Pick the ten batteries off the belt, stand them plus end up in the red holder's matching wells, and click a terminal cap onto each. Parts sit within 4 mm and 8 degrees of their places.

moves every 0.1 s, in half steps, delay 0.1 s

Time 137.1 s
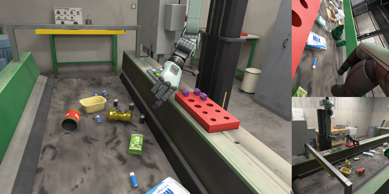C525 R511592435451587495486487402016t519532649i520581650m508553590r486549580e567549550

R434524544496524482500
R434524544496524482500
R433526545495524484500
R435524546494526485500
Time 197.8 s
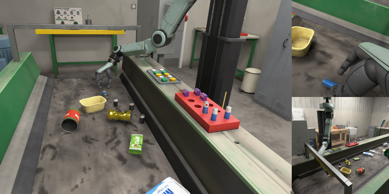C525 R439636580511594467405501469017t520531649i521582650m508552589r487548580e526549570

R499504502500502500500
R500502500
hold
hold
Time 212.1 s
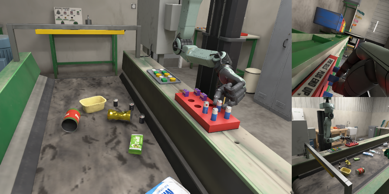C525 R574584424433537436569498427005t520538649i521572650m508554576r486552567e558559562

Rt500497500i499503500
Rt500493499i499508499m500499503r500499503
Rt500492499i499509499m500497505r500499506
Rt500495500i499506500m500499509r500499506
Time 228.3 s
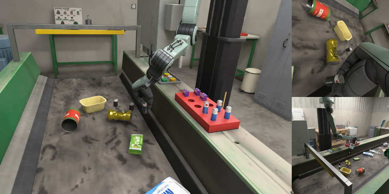C525 R507608469522596516421508561009t520536648i521575650m508554575r487552567e555537522

R520464465497470501500t504518495
R522462464497470501500
R525462464497470501500
R525460464497468501500
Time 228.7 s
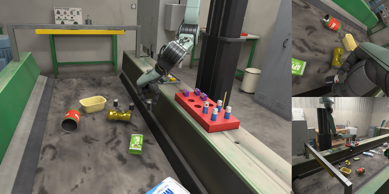C525 R511600461517597519409508540009t521536648i521575650m508554575r487552567e558538523

R524460465496470503500
R525460468496470503500
R526460469497470501500
R529460468497470501500
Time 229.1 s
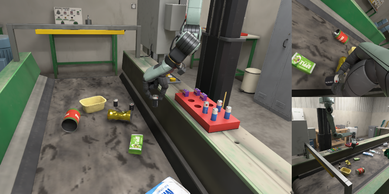C525 R517591453510597521402507517009t521536648i521575650m508554575r487552567e561538524

R533462466499470502500
R535462467499470502500
R534464468497470501500
R536466472497470501500
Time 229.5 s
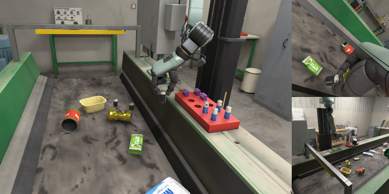C525 R524582446504598521400505493009t521536648i521575650m508554575r487552567e563538524

R538466473498470503500
R540468474499468502500
R543472476499468502500
R545474477499470502500
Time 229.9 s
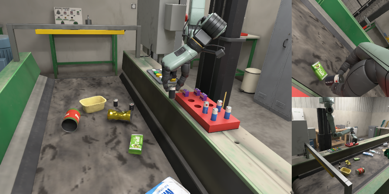C525 R532575440497598520405503469009t521536648i521575650m508554575r487552567e565539525

R546476480499470502500
R546476482500470500500
R547480485502470501500
R547484485501470503500
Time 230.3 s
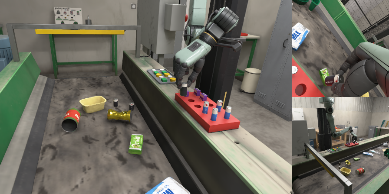C525 R542570435490598519415502447009t521536648i521575650m508554575r487552567e566539526

R547490485500472500500
R542492487500476500500
R531500490500482500500
R523508492500486500500
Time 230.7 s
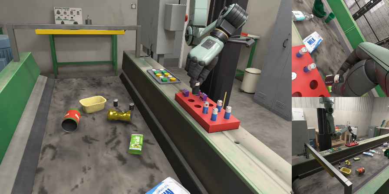C525 R553568432485597517428501430009t521536648i521575650m508554575r487552567e568539527

R512518495500492500500
R505524498500496500500
R503528499
R502528501
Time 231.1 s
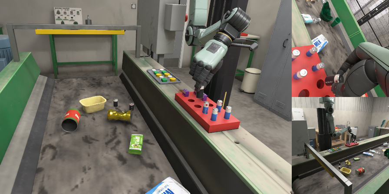C525 R554572431483597516431501427009t521536648i521575650m508554575r487552567e568539529

R501526503t502519494i502483495
R501522503
R502516501
R501510498
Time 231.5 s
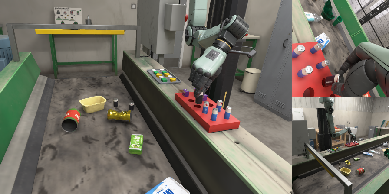C525 R555578432484597516431501427009t521537648i521576650m508554575r487552567e568539530

hold
hold
hold
R498502503
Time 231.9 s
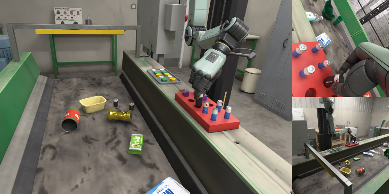C525 R555579431484597516431501427009t521537648i521576650m508554575r487552567e568539530

R498506503501498498500
R499506502t501518494
R500504500
R500504500
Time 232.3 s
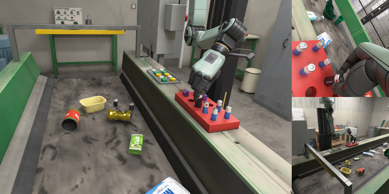C525 R554580432484597517432502427009t520537648i521576650m508554575r487552567e567539531

hold
R499502502
R498502503
hold
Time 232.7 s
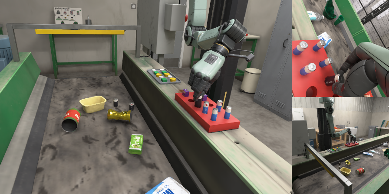C525 R554581432484597517432501427009t520537648i521576650m508554575r487552567e567540531

R498500499502502501500
R501502498503502504500
R504504497504500505500
R504504497506498506500
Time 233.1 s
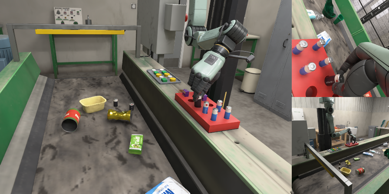C525 R554581432482597519431501427009t520537648i521576650m508554575r487552567e568539530

R504504497506500506500
hold
hold
hold
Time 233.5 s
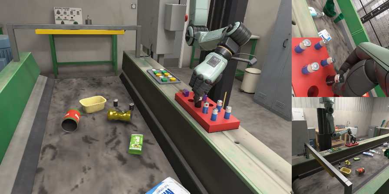C525 R555582432480596521431502427009t520537648i521576650m508554575r487552567e568539528

R501502498501500503500
R501506498
R503506499502500501500
R503508499502500501500
R500508500
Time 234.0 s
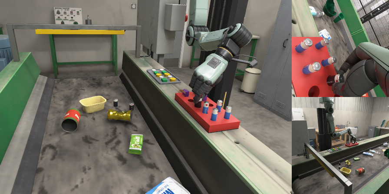C525 R555583431479595522431502427009t520537648i521576650m508554575r487552567e569539527

R500508500
R502508501
R502506501
hold
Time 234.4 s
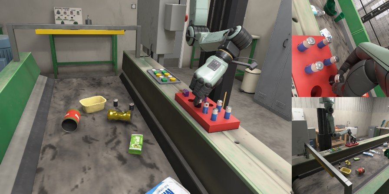C525 R555585431478595522431501427009t520537648i521576650m508554575r487552567e569539527

hold
Rt502517495i503481494
hold
Rt501513497i502486496
Rt501504499i501495499
Rt500500499i500501500
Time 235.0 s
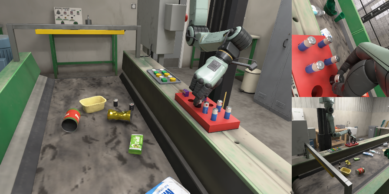C525 R555585432478595522431501427010t520536648i521576650m508554575r487552567e568539527

Rt500500499
Rt500499500i500501500
hold
R500500500t500497500i499502499
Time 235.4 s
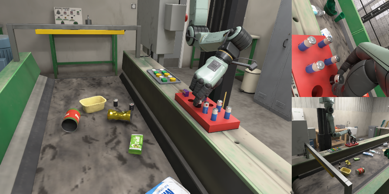C525 R555585432478595522431501427013t520534648i521578650m508554575r487552567e569539527

Rt500495500i499506499m500498503r500498503
Ri499505500m500499505r500497507
Rm500501508r500497508
Rm500500507r500499507
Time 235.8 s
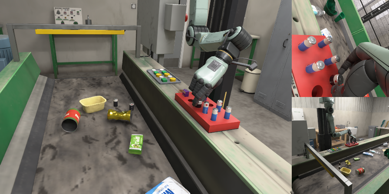C525 R555585432478595522431501427020t520530648i520584650m508554582r487549575e569539527

R500496500t500499501m500501505r500500505
R498490499m500500503r500500503
R498482499m499500503
R500474500r500500501
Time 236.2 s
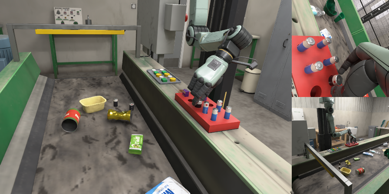C525 R555582431478595522431501427021t520529649i520584650m508553587r487549579e569539527

R500472500m500500502
R500474500m500500502
R500484500
hold
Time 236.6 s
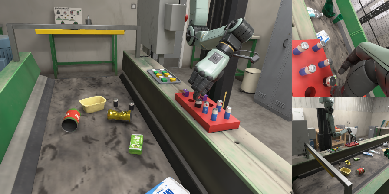C525 R555578431478595522431501427020t520529649i520584650m508553589r487549579e569539526

Rm500500501
hold
R499498502t500499500i500501500
R495496504t500498500
R492492507500504500500
R481488510500510500500
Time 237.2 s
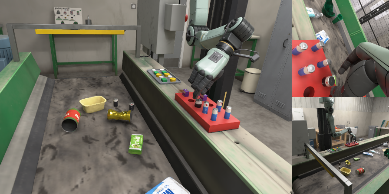C525 R554577432478595522431501428022t519528649i520585650m508553590r487549579e569539526

R469484515501514498500
R458486522501520498500
R448490528501526498500
R440498533499530497500
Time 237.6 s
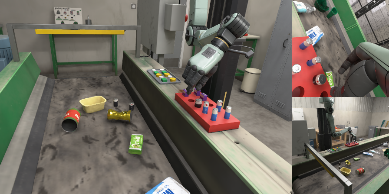C525 R545574437484595526420503440023t519527649i520585650m508553590r487549579e567539527

R439506535499530497500
R440514538501530498500
R442518539501530498500
R445520540501530498500
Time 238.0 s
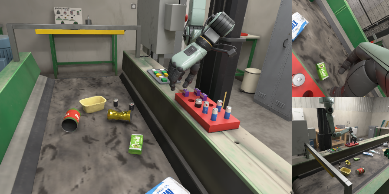C525 R534576444492596528410505457023t519527649i520585650m508553590r487549580e564539529

R449522542502532501500
R452526544502532501500
R451530546503530499500
R452532549503530499500
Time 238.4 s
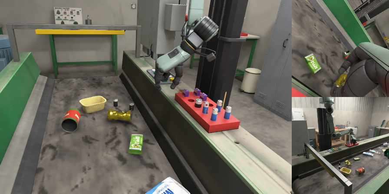C525 R521582455502595530402507483023t519527649i520585650m508553590r487549580e563540531

R455532548503530499500
R458534550502530501500
R460534551502530501500
R464534553503530499500
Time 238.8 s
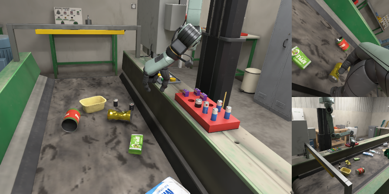C525 R513589465509595530400508504023t519527649i520585650m508553590r487549580e561540533

R465534554503530499500
R465536554502530501500
R468538553502530501500
R472536553503530502500
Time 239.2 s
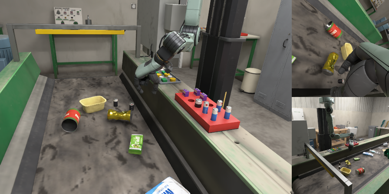C525 R505598478518595527405509531023t519527649i520585650m508553590r487549580e560540535

R477536554503530502500
R477534554504530500500
R475532553504530500500
R475530553503532502500
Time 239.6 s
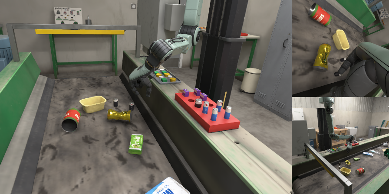C525 R500605489523594525414508550023t519527649i520585650m508553590r487549580e559540536

R477528554503530502500
R479528555503530502500
R479528555503530502500
R479528555503530502500
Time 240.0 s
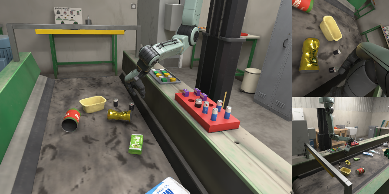C525 R495612501529594521429506570023t519527649i520585650m508553590r487549580e557540535

R480528556503530502500
R480526556503530504500
R481524554503530504500
R482524552503530502500
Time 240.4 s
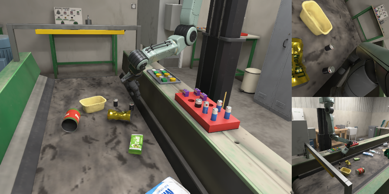C525 R491618513532594515447504585023t519527649i520585650m508553590r487549580e554539535

R484526549505528503500
R487528541504524505500
R489530533503518504500
R492530523501512503500
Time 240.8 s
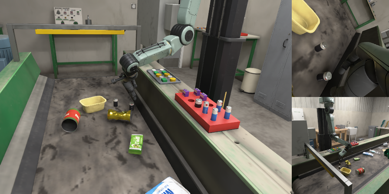C525 R487625523533594511466501594023t519527649i520585650m508553590r487549580e549539534

R497528514502508501500
R499520506502504501500
R501512503
R501506503
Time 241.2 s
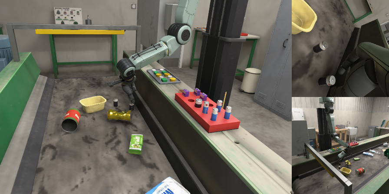C525 R487630526533594509471500596023t519527649i520585650m508553590r487549580e546538533

hold
R500500500
hold
hold
R500506500
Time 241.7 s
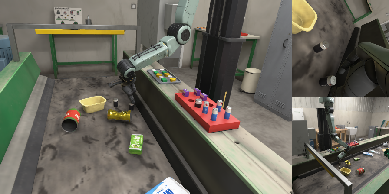C525 R487631526533594510471500596023t519527649i520585650m508553590r487549580e546538533

R502512501
R502518501
R500522500
R498518499
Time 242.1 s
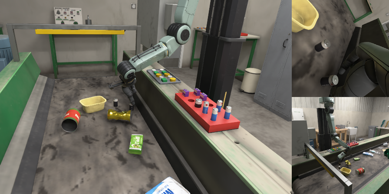C525 R487634526533594510471500596023t519527649i520585650m508553590r487549580e544538532

R498514499
R500512500
R501508503
R499504502
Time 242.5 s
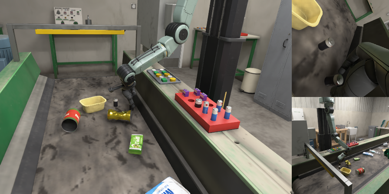C525 R487637526533594510471500596023t519527649i520585650m508553590r487549580e543537531

R500502500
hold
Rt500503500i500497500
Rt500506500i500494500
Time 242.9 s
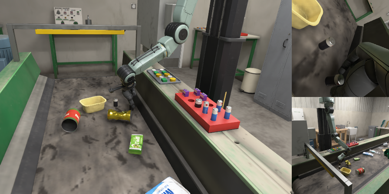C525 R487637526533594510471500596022t519527649i520584650m508553590r487549580e543537531

Rt500506500
Rt500505500i501494500
Rt500505500i501494500
Rt500505500i501494500
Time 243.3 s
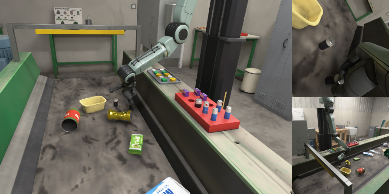C525 R487637526533594510471500596012t520534649i521577651m508553590r487549580e543537531

Rt500501499i500498499
Rt501507498i501491498m500500499r500500499
Rt501514496i502485495m500499496r500500496
Rt502520494i503481494
Rm500500496r500500496
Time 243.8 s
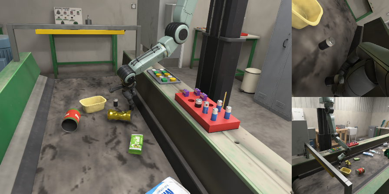C525 R487638526533594510471500596009t520535649i521575650m508552587r487549577e543537531

Rt502520494i503482494m500500496r500500497
Ri503481494m500500496r500500497
Rm500500496r500501497
hold
